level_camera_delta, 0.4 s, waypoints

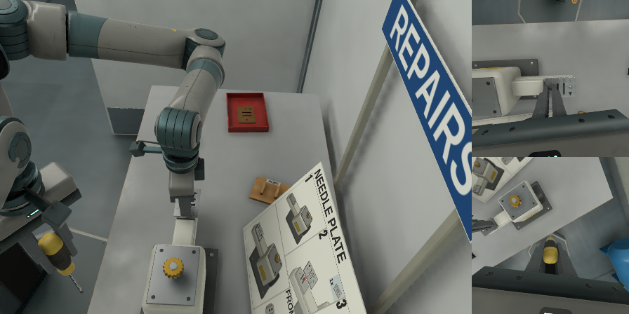R -260 579 285, 0 100 0, -65 0 -76, 29. L -83 745 493, -1 100 1, -8 -1 100, 8. Base. Camera 870, 3 75 66, 100 -4 0

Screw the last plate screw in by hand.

R500500501500500500471 L500499500500584500498 B500500500
